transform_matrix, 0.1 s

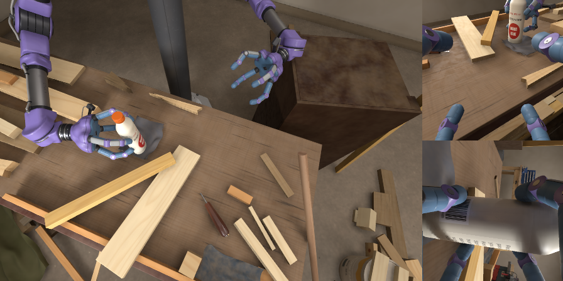R 511 -322 847, 32 92 -22, 72 -8 69, 93, tips 0 -57 178, 55 -4 178, -4 55 178, -58 4 178. L 497 149 902, 26 -95 -15, -69 -29 66, 136, tips 0 77 179, 78 0 178, 0 -78 179, -78 0 179. Camera 922 -193 1500, -38 19 -90, 40 92 3
right matrix: -0.614 0.723 0.318 0.511 0.379 -0.083 0.922 -0.322 0.692 0.686 -0.223 0.847; gripper: 0.093; thumb: 0.000 -0.057 0.178; index: 0.055 -0.004 0.178; middle: -0.004 0.055 0.178; ring: -0.058 0.004 0.178
left matrix: 0.674 -0.690 0.264 0.497 0.071 -0.295 -0.953 0.149 0.735 0.661 -0.150 0.902; gripper: 0.136; thumb: 0.000 0.077 0.179; index: 0.078 0.000 0.178; middle: 0.000 -0.078 0.179; ring: -0.078 0.000 0.179

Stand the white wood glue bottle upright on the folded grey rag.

right matrix: -0.614 0.723 0.318 0.511 0.379 -0.083 0.922 -0.322 0.693 0.686 -0.223 0.847; gripper: 0.140; thumb: 0.000 -0.081 0.178; index: 0.082 0.000 0.178; middle: -0.001 0.080 0.178; ring: -0.081 0.000 0.178
left thumb: 0.000 0.077 0.178; middle: 0.001 -0.078 0.179; ring: -0.079 0.000 0.178
